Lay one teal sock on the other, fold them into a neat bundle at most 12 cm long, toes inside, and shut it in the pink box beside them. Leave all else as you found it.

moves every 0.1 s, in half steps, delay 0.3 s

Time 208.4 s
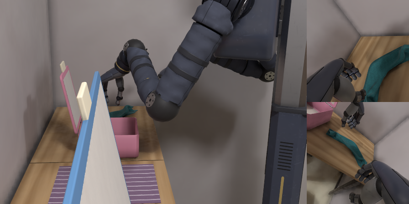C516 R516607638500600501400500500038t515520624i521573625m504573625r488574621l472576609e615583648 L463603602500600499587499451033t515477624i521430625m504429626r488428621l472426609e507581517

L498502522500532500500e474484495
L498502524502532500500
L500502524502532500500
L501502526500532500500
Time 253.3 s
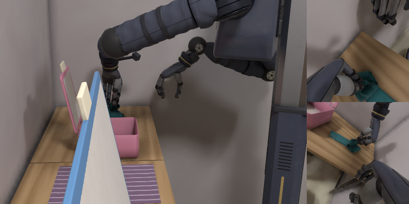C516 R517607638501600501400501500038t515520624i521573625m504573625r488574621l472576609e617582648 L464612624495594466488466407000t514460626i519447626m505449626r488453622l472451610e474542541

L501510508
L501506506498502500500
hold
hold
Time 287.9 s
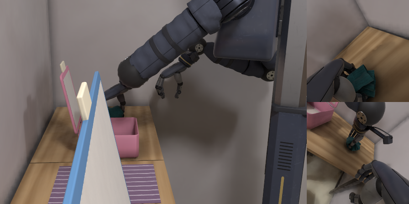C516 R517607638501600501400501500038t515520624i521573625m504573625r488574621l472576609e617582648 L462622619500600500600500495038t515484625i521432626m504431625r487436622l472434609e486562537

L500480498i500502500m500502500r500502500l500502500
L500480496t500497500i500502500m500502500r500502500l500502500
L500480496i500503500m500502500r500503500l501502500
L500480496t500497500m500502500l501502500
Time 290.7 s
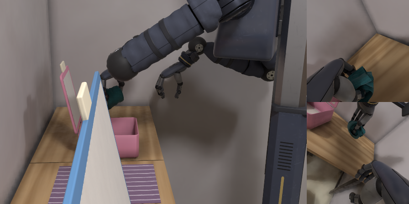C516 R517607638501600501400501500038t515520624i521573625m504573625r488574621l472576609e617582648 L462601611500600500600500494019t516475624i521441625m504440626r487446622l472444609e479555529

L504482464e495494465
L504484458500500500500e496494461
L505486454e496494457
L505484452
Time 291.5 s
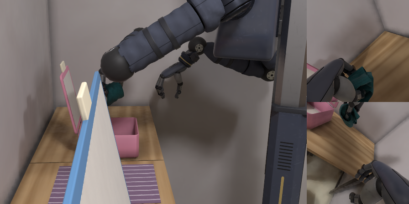C516 R517607638501600501400501500038t515520624i521573625m504573625r488574621l472576609e617582648 L463593596499600500600501494019t516475624i521441625m504440626r487446622l472444609e477553514

L503498448
L503500448e507488446
L505502448500498500500e509486447
L503502446e513486449
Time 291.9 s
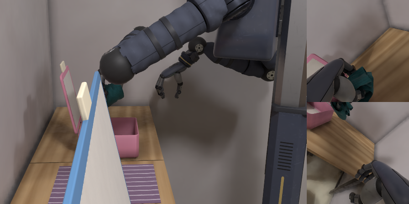C516 R517607638501600501400501500038t515520624i521573625m504573625r488574621l472576609e617582648 L464591585499600500600501494019t516475624i521441625m504440626r487446622l472444609e478552503

L503502446e516486445
L503502446e518486445
L505504448e519484448
L505506450500498500500
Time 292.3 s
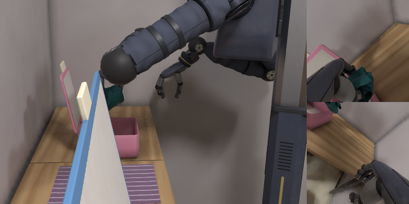C516 R517607638501600501400501500038t515520624i521573625m504573625r488574621l472576609e617582648 L465592573499600500600501495019t516475624i521441625m504440626r487446622l472444609e480549491

L504504456
L502504460
L503506466
L503508470
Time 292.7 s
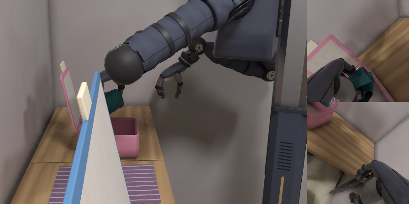C516 R517607638501600501400501500038t515520624i521573625m504573625r488574621l472576609e617582648 L465593562499600500600501495019t516475624i521441625m504440626r487446622l472444609e484546480

L502514476500498500500
L502518480
L502524484
L502528484
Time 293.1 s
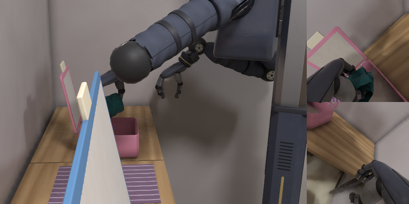C516 R517607638501600501400501500038t515520624i521573625m504573625r488574621l472576609e617582648 L466594555499600500600501496019t516475624i521441625m504440626r487446622l472444609e488543472

L501530486500498500500
L499528490
L501526492
L501522494
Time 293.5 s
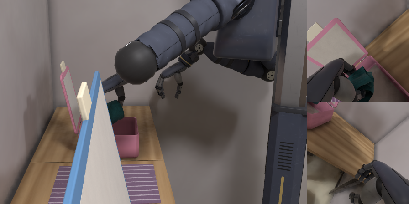C516 R517607638501600501400501500038t515520624i521573625m504573625r488574621l472576609e617582648 L466599551499600500600501496019t516475624i521441625m504440626r487446622l472444609e491543469

L502514496
L500504498
hold
hold
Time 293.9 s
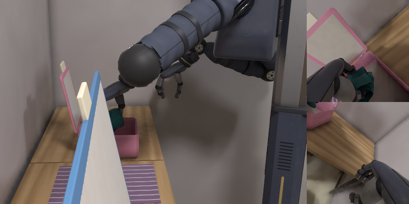C516 R517607638501600501400501500038t515520624i521573625m504573625r488574621l472576609e617582648 L466604549499600500600501497019t516475624i521441625m504440626r487446622l472444609e492544467

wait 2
L500502500
L500506502
L500510502
L500512502e495500506
L500512502
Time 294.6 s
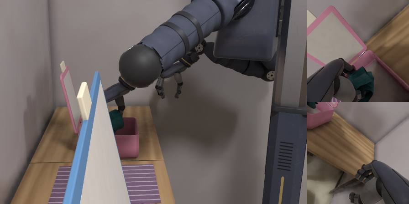C516 R517607638501600501400501500038t515520624i521573625m504573625r488574621l472576609e617582648 L466605549499600500600501497019t516475624i521441625m504440626r487446622l472444609e493544467

L500510504
L500510502500498498500
L500512502
L498512502
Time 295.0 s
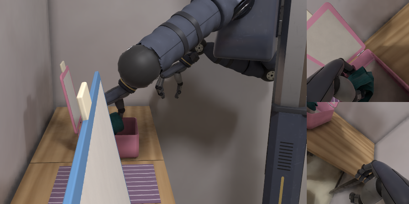C516 R517607638501600501400501500038t515520624i521573625m504573625r488574621l472576609e617582648 L466608549499600500600501497019t516475624i521441625m504440626r487446622l472444609e492545468

L500510502
L500510500
L500510500
L500512502
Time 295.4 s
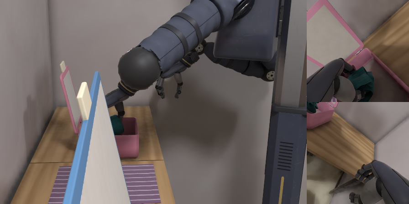C516 R517607638501600501400501500038t515520624i521573625m504573625r488574621l472576609e617582648 L466610550500600500600500498019t516475624i521441625m504440626r487446622l472444609e492546469

L500512502
L500510500
L500510500498500500500
L500512502
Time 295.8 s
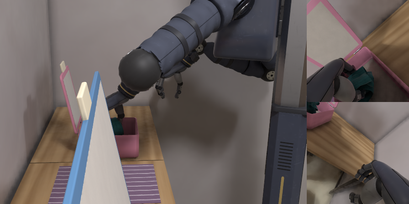C516 R517607638501600501400501500038t515520624i521573625m504573625r488574621l472576609e617582648 L466613550500600500600500498019t516475624i521441625m504440626r487446622l472444609e492547470

L500512502
L500512500
L500512500
L500510500
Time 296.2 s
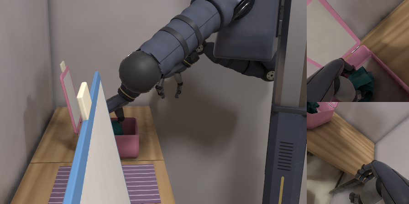C516 R517607638501600501400501500038t515520624i521573625m504573625r488574621l472576609e617582648 L466615550500600499600500498019t516475624i521441625m504440626r487446622l472444609e492548470

L500510500
L500512500
L502512502
L500510502
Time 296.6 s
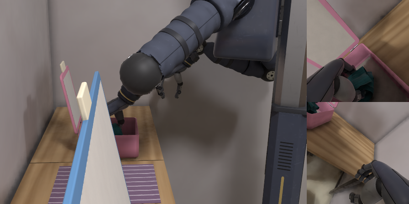C516 R517607638501600501400501500038t515520624i521573625m504573625r488574621l472576609e617582648 L466617550500600499600500498019t516475624i521441625m504440626r487446622l472444609e493549471

L500510500
L500508500
hold
Ll500501500
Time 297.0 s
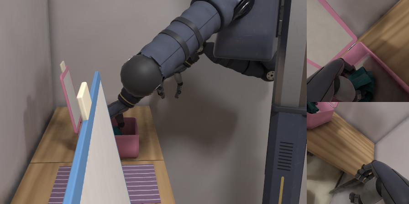C516 R517607638501600501400501500038t515520624i521573625m504573625r488574621l472576609e617582648 L466620550500600499600500498019t516475624i521441625m504440625r487446622l472444609e493550471

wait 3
Lt499499500i501500501l500499500
Lt499509502i501488503m500488502r499487503l498488502
Lt499525502i501470503m500475503r499468503l496469501
Lt500531499i500464500m500462500r499455500l499461496
Lt500526498i499470498r502466498
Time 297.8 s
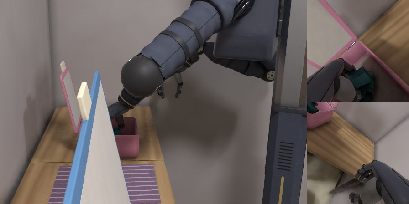C516 R517607638501600501400501500038t515520624i521573625m504573625r488574621l472576609e617582648 L466621550500600499600500498019t516475624i521441625m504440625r487446622l472445609e493551472

Li499482496m500482497r502482497l502485495
Li500491498m500491498r501492497l502490495
hold
hold
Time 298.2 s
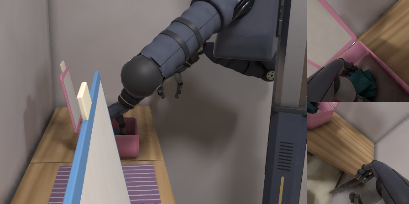C516 R517607638501600501400501500038t515520624i521573625m504573625r488574621l472576609e617582648 L466621550500600499600500498083t515504625i521406627m504406627r486404624l470407608e493551472

hold
Lm500499500r500499500
hold
hold
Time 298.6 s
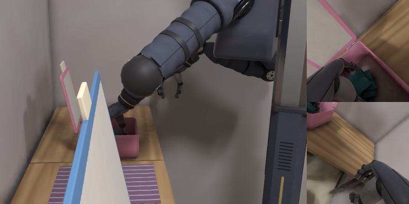C516 R517607638501600501400501500038t515520624i521573625m504573625r488574621l472576609e617582648 L466621550500600499600500498096t515510624i521397625m504396625r487395621l472401605e493551472

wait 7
L500492500
L500482500
L500474500
L500470500
L500466500e491480493
L498464498
L500460500502502500500
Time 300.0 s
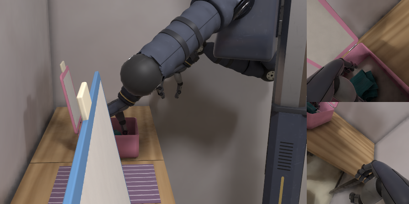C516 R517607638501600501400501500038t515520624i521573625m504573625r488574621l472576609e617582648 L466617550500600499600500498096t515510624i521397625m504396625r487395621l472401605e493550471

L502460500
L502456498500502502500
L500456498500506504500
L501458494500508504500
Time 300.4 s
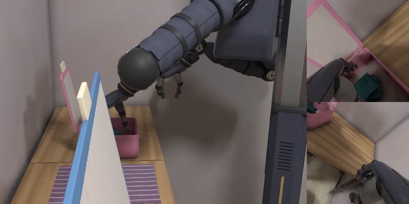C516 R517607638501600501400501500038t515520624i521573625m504573625r488574621l472576609e617582648 L466610550500600500600500498096t515510624i521397625m504396625r487395621l472401605e492546470

L501460492502510504500
L501462488501510506500
L501464486499508506500
L501468486500508504500
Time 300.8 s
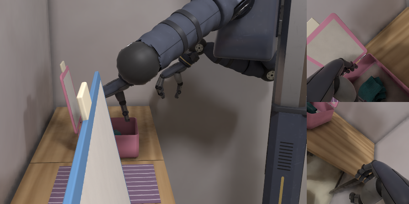C516 R517607638501600501400501500038t515520624i521573625m504573625r488574621l472576609e617582648 L466601550498600500600502494096t515510624i521397625m504396625r487395621l472401605e492542467

L499472488502508504500
L499476490502506504500
L501480490500504504500
hold
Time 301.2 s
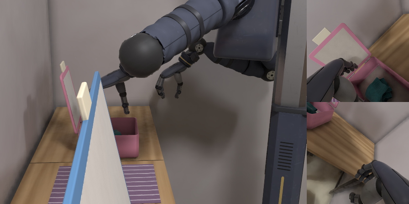C516 R517607638501600501400501500038t515520624i521573625m504573625r488574621l472576609e617582648 L466593547494600501599506488096t515510624i521397625m504396625r487395621l472401605e493537462

L500496498
L500500500
hold
L500500500
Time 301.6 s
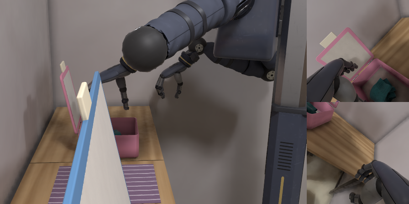C516 R517607638501600501400501500038t515520624i521573625m504573625r488574621l472576609e617582648 L466589545491600501598509484096t515510624i521397625m504396625r487395621l472401605e495534459

R500492500e501494494 L500492500e498486500
R500480500e501482494 L500480500e498474500
R500466500e500466496 L500466500e500464500
R500454500e498458500 L502454500e500456498
R500444500e496456504 L502444500e500450498
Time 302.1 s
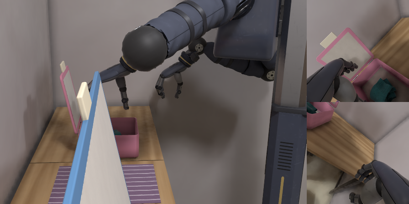C516 R517607638501600501400501500038t515520624i521573625m504573625r488574621l472576609e617582647 L466588545491600501598509484096t515510624i521397625m504396625r487395621l472401605e495533459

R500446500e496458504 L500446500e500452498
R500454500e498458500 L498454500e500456500
R500460500e500458500 L500460500e500458500
R500460500e502458500 L500460500e500458500
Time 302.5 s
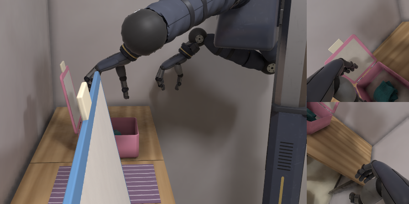C516 R517597638501600501400501500038t515520624i521573625m504573625r488574621l472576609e616574647 L466579545491600501598509484096t515510624i521397625m504396625r487395621l472401605e495524459

R500458500e500458500 L500458502e500458500
R500458500e500458500 L500456502e500458500
R500460500e502458500 L500458500e502458498
R500460500e502458500 L500460500e502458498
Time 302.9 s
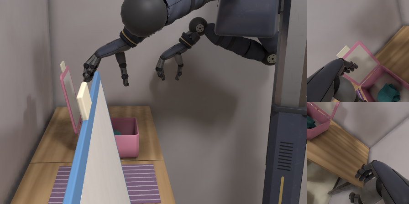C516 R517588638501600501400501500038t515520624i521573625m504573625r488574621l472576609e616565647 L466569545491600501598509484096t515510624i521397625m504396625r487395621l472401605e495514459

R500462500e502458498 L500464500e502458498
R500470500e506458497 L500472500e502462500
Re504474496 L500484500e502478500
L502496500
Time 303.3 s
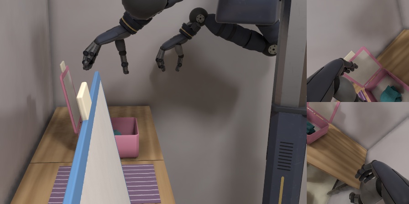C516 R517579638501600501400501500038t515520624i521573625m504573625r488574621l472576609e616555647 L466560545491600501598509484096t515510624i521397625m504396625r487395621l472401605e495505459

hold
R500496500
hold
Lt500497500i500501500m500502500r500503500l500502501
